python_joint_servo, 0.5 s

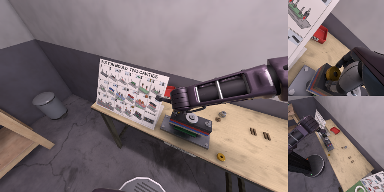R joints 119 9 -127 118 -114 66 -57, 461 18 149, -1 -1 -100, 99 -14 -1, 15, tips 13 20 104, 12 59 105, 5 38 53, -9 35 47, -18 35 42. Torso joints 679. Base. Camera 125 33 561, 63 30 -72, 43 -90 0
arm.servo_j([2.083, 0.158, -2.208, 2.056, -1.986, 1.153, -0.995])
arm.gripper.move(0.015)
arm.move_thumb(0.013, 0.020, 0.104)
arm.move_index(0.012, 0.059, 0.105)
arm.move_middle(0.005, 0.038, 0.053)
arm.move_ring(-0.009, 0.035, 0.047)
arm.move_little(-0.018, 0.035, 0.042)
torso.move(0.679)
base.move(0.000, 0.000, 0.000)

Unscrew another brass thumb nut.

arm.servo_j([2.078, 0.331, -2.233, 2.117, -2.177, 0.857, -1.419])
arm.gripper.move(0.000)
arm.move_thumb(0.012, 0.034, 0.100)
arm.move_index(0.015, 0.043, 0.101)
